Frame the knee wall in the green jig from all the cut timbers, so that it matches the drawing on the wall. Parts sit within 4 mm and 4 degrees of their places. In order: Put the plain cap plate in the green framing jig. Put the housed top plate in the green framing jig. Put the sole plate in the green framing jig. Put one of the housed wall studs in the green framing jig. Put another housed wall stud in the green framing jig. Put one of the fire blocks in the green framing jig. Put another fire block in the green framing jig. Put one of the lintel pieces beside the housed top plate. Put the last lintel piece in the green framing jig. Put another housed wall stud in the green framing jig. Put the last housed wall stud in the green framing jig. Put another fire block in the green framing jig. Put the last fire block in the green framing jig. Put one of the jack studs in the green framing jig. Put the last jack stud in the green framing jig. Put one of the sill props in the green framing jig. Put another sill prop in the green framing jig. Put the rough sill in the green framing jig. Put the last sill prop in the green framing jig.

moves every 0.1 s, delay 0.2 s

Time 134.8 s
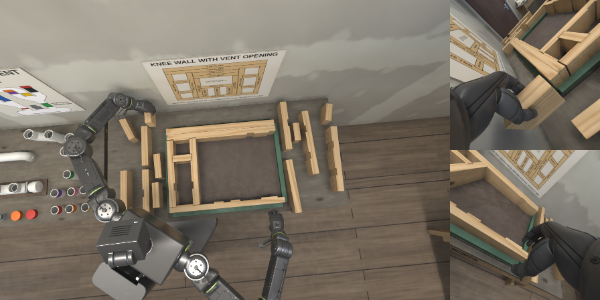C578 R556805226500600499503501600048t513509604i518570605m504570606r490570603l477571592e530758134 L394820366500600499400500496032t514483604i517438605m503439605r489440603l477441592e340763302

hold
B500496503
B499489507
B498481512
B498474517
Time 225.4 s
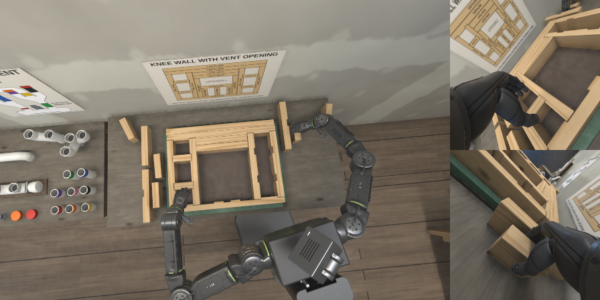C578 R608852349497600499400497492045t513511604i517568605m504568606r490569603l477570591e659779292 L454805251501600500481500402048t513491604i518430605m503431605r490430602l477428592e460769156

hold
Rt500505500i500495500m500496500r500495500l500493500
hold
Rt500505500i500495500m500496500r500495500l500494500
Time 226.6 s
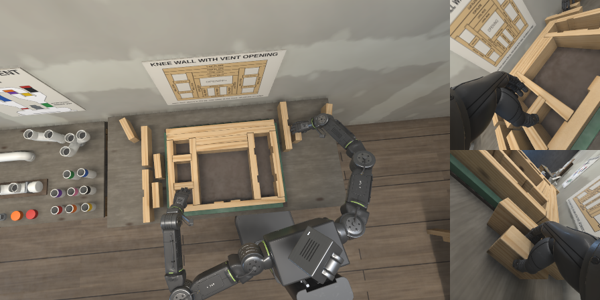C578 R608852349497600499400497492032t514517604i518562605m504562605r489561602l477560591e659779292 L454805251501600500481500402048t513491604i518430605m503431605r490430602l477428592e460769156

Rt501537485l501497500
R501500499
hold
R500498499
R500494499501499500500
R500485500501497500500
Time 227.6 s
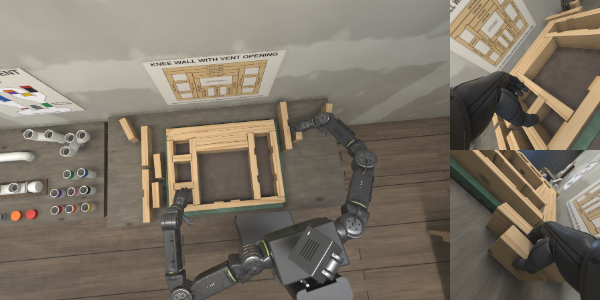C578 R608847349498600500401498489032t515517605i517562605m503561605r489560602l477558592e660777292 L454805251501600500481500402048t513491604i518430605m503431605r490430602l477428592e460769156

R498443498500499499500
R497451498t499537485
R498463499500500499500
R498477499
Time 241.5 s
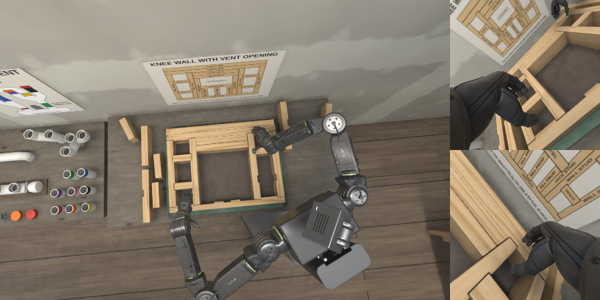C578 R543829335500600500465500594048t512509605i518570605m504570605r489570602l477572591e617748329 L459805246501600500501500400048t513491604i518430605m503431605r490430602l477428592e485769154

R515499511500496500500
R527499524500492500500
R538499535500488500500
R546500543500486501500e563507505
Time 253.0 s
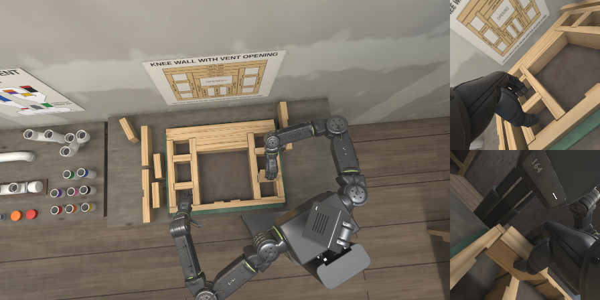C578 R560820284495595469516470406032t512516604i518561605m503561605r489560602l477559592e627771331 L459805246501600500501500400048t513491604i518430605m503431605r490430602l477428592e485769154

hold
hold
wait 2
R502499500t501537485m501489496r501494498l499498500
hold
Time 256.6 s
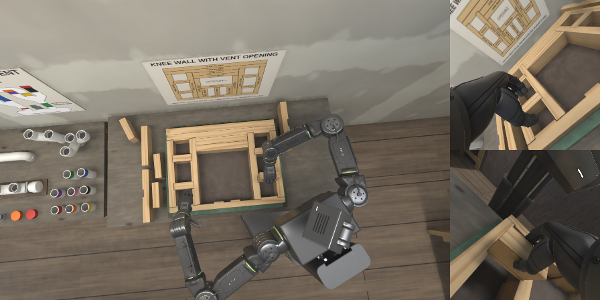C578 R561830282500600494516494401032t512516604i517561605m503560605r490560602l477558591e621764331 L459805246501600500501500400048t513491604i518430605m503431605r490430602l477428592e485768154

hold
R501504498501501500500
R500509497
R500516497501500499500
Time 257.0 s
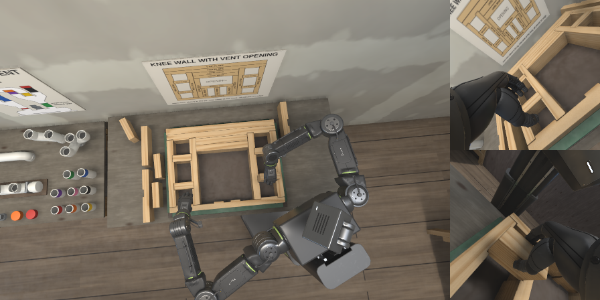C578 R562830281499600498516499401032t512516604i517561605m503560605r490560602l477558591e620763331 L459805246501600500501500400048t513491604i518430605m503431605r490430602l477428592e485768154

R500520498
R500523499
R500524499
R501524499
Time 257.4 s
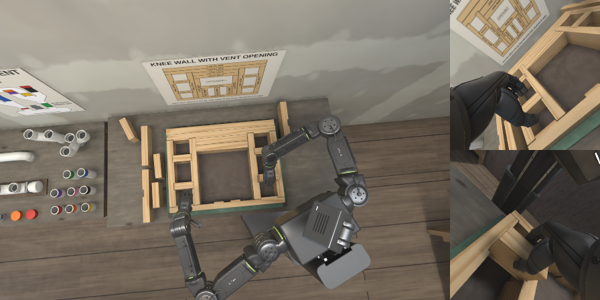C578 R561836280500600499516499401032t512516604i517561605m504560605r490560602l477558591e618767330 L459805246501600500501500400048t513491604i518430605m503431605r490430602l477428592e485768154

R501523499
R501518499
R501512500
R501508499
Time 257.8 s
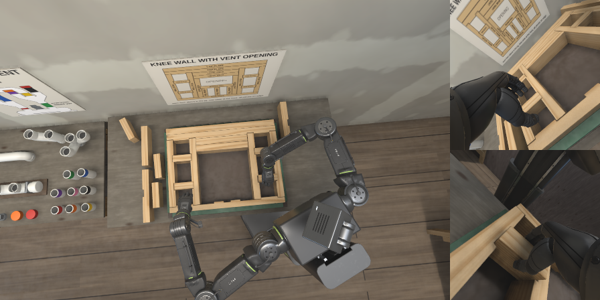C578 R561845280500600499516499401032t512516604i517561605m504560605r490560602l477559591e616772329 L459805246501600500501500400048t513491604i518430605m503431605r490430602l477428592e485768154

R501506499
hold
hold
hold
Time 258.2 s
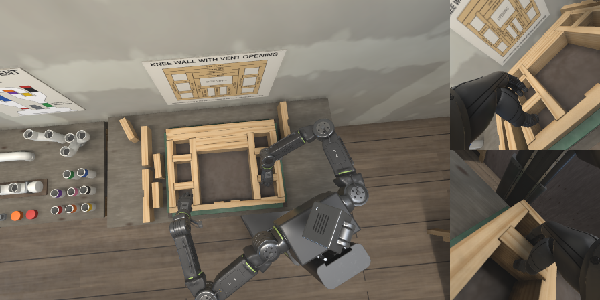C578 R561848280500600499516499401032t512516604i517561605m504560605r490560602l477559591e616774329 L459805246501600500501500400048t513491604i518430605m503431605r490430602l477428592e485768154

R501500500t501529491i500484496m500492498r499497499l500499500
Rt500510498i500494499m500497499r500499500
R501499500t500499500i500501500m500501500r500501500l500501500
Rt500499500i500501500m500501500r501501500l500501500
Rt500499500i500502500m500502500r500502500l500502500
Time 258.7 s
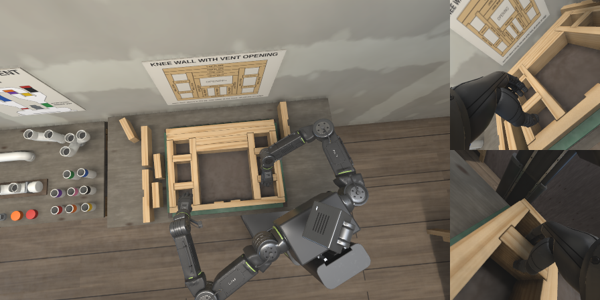C578 R561848280500600499516500401033t512515605i517561606m503561605r489560602l477559591e616774329 L459805246501600500501500400048t513491604i518430605m503431605r490430602l477428592e485768154

Rt500499500i500502500m500502500r500503500l500503500
Rt500495499i500505500m500505500r500506500l500507500
Rt500493500i500508500m500509500r500508500l500509500
Rt500496500i501505500m500506500r500506500l500506500
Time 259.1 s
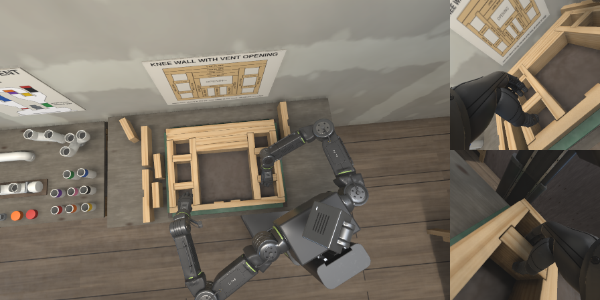C578 R561848280500600499516499401038t512513605i517564606m503563605r490563602l477561591e616774329 L459805246501600500501500400048t513491604i518430605m503431605r490430602l477428592e485768154

Rm500502500l500503500
Rt500501500l500503500
R502499499
R502498499
R501494500
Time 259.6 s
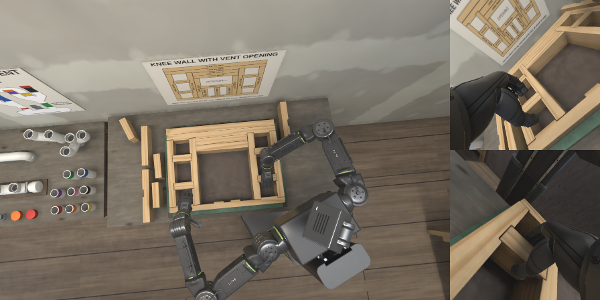C578 R561848280500600499516499401049t512508604i518570606m503570605r490570602l477572592e616774329 L459805246501600500501500400048t513491604i518430605m503431605r490430602l477428592e485768154

R501490500e499493501
R501484500e501489502
R501479500e503485503
R501469501e503480503
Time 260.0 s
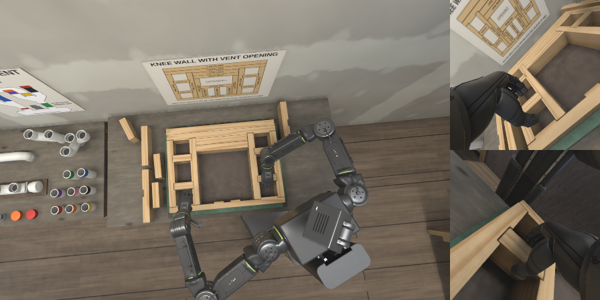C578 R561846280500600500516500401049t512508604i518570606m503570605r490570602l477572591e616773329 L459805246501600500501500400048t513491604i518430605m503431605r490430602l477428592e485768154

R502461502500501500500
R504462508500505500500
R508469516500509500500
R511481525500515499500
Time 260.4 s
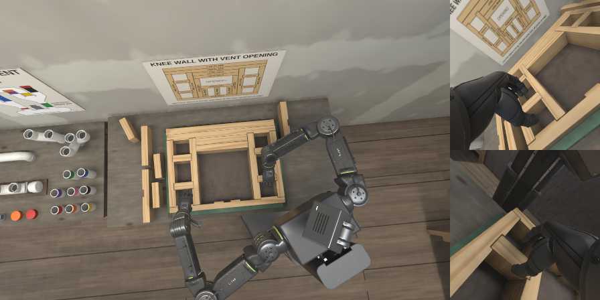C578 R561833281499600500514500401049t512508604i518570606m503570605r490570602l477572591e619764331 L459805246501600500501500400048t513491604i518430605m503431605r490430602l477428592e485768154

R513491532500519499500
R514497535500521500500
R515499536500522500500e539496502
R516500536500522500500e538496500
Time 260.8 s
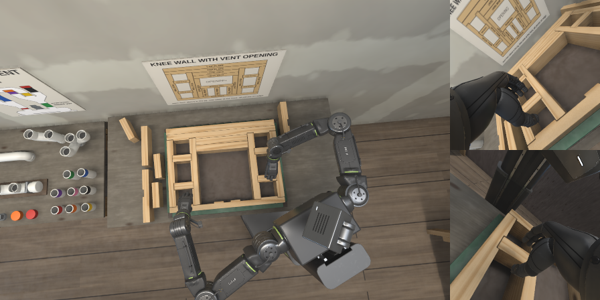C578 R564829290500600500497500400049t512508604i518570606m503570605r490570602l477572591e628762332 L459805246501600500501500400048t513491604i518430605m503431605r490430602l477428592e485768154

R517500537500522500500e537496497
R516500538500522500500
R515500538500522500500
R514500539501522500500
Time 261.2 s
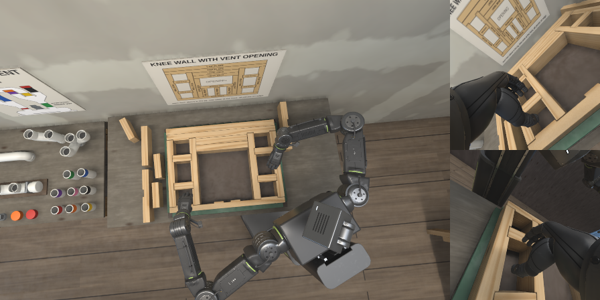C578 R569829303500600499470499405049t512508604i518570606m503570605r490570602l477572591e641761332 L459805246501600500501500400048t513491604i518430605m503431605r490430602l477428592e485769154

R515500538501522500500
R515499538500522500500
R515499537500523500500
R516499536500522500500e521498494
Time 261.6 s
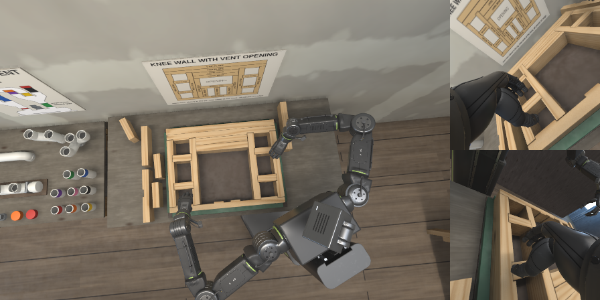C578 R574829316500600500446500416049t512508604i518570606m503570605r490570602l477572591e653761330 L459805246501600500501500400048t513491604i518430605m503431605r490430602l477428592e485769154

R516500536501522500500e520497492
R516500536501522500500e518497493
R516501536500522500500e517498493
R517500537500523500500
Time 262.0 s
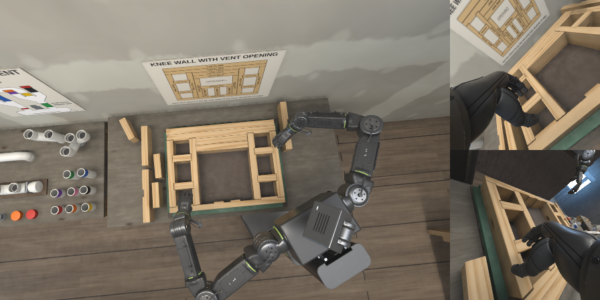C578 R579829329499600500425499434049t512508604i518570606m503570605r490570602l477572591e661761328 L459805246501600500501500400048t513491604i518430605m503431605r490430602l477428592e485768154

R516500537500523500500
R515499538501522500500
R515499537501522500500
R514500537500522500500
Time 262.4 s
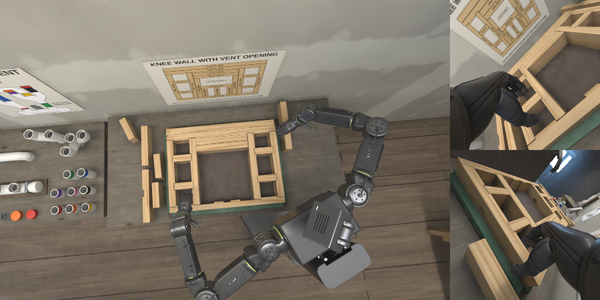C578 R585829344499600499409499460049t512508604i518570606m503570605r490570602l477572591e668760325 L459805246501600500501500400048t513491604i518430605m503431605r490430602l477428592e485769154

R514502535500521500500
R512508529500518500500
R509515522501514500500
R506524513e494507503
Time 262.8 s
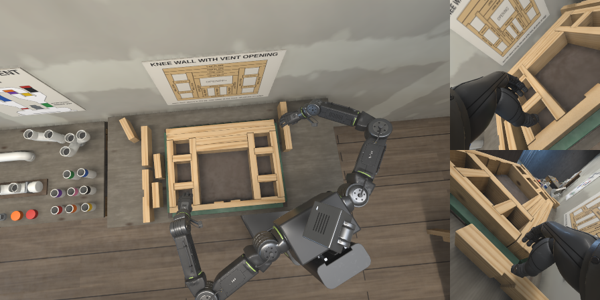C578 R589829355499600499402499481049t512508604i518570606m503570605r490570602l477572591e669761324 L459805246501600500501500400048t513491604i518430605m503431605r490430602l477428592e485769154

R503530506501504500500
R501528501
R500520500
R500511500
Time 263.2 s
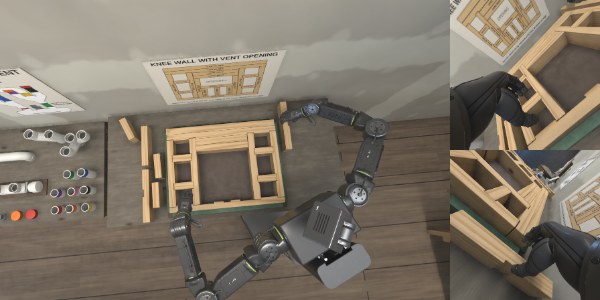C578 R591839360499600499400499491049t512508604i518570606m503570605r490570602l477572591e668764325 L459805246501600500501500400048t513491604i518430605m503431605r490430602l477428592e485768154

hold
hold
R501499499
hold
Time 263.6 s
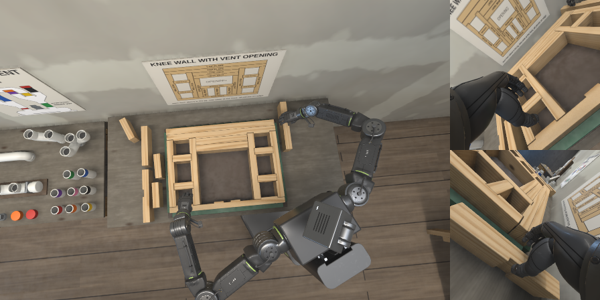C578 R590842360499600500400499491049t512508604i518570606m503570605r490570602l477572591e667766325 L459805246501600500501500400048t513491604i518430605m503431605r490430602l477428592e485768154

hold
R500502499
R499506500500500499500
R498511500
R499515500
R500517499500501500500
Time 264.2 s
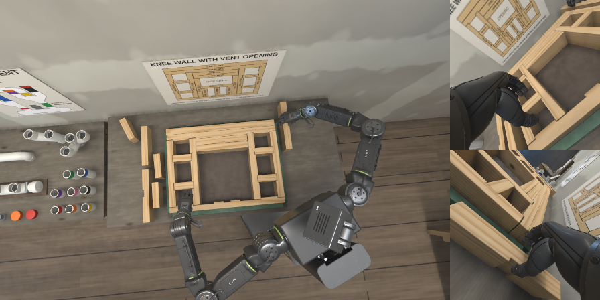C578 R590844360500600500400500491049t512508604i518570606m503570605r490570602l477572591e666767326 L459805246501600500501500400048t513491604i518430605m503431605r490430602l477428592e485768154

R500517499
R501514499
R502510499
hold
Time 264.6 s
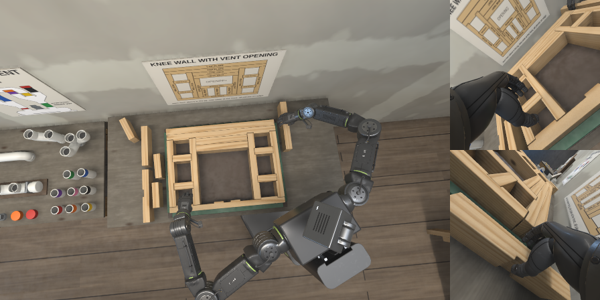C578 R590849360500600500400500492049t512508604i518570606m503570605r490570602l477572591e665769326 L459805246501600500501500400048t513491604i518430605m503431605r490430602l477428592e485768154

R501502500
hold
hold
hold
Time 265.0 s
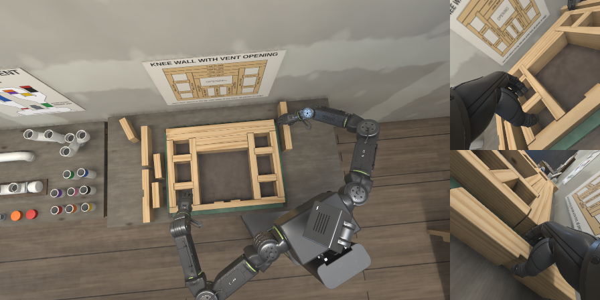C578 R590851360500600500400500492049t512508604i518570606m503570605r490570602l477572591e664771326 L459805246501600500501500400048t513491604i518430605m503431605r490430602l477428592e485768154

Rt501505500i500496500m500495500r500495500l500494500
hold
Rt500505500i500495500m500495500r500495500l500495500
Rt500504500i500495500m500495500r500495500l500494500
Rt500504500i500494500m500495500r500495500
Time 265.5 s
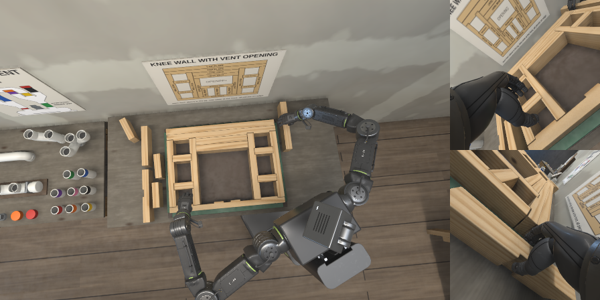C578 R590851360500600500400500492040t513513604i518566606m503565605r490565602l477566592e664771326 L459805246501600500501500400048t513491604i518430605m503431605r490430602l477428592e485768154

Rt500504500i500494500m500495500r500495500l500495500
Rt500504500i500493500m500495500r500495500l500495500
Rt500504500i500493500m500495500r500495500l500495500
Rt500504500i500499499m500501500r500495500l500495500
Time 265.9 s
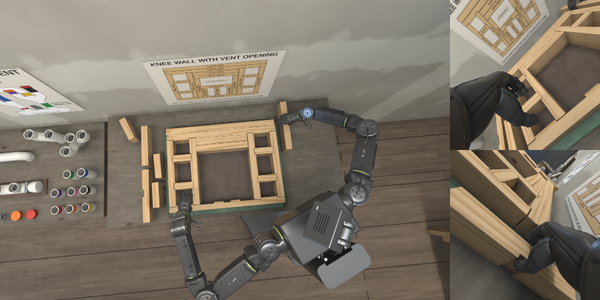C578 R590851360500600500400500492030t513517604i518560606m503560605r490560602l477561592e664771326 L459805246501600500501500400048t513491604i518430605m503431605r490430602l477428592e485768154

Rt500508498i500495498m500499499r500495500l500495500
Rt502523493i499488496m500495498r500497499l500498500
Rt504535486i499481494m500490497r500495498
Rt504537484i499480493r500494498l500498500
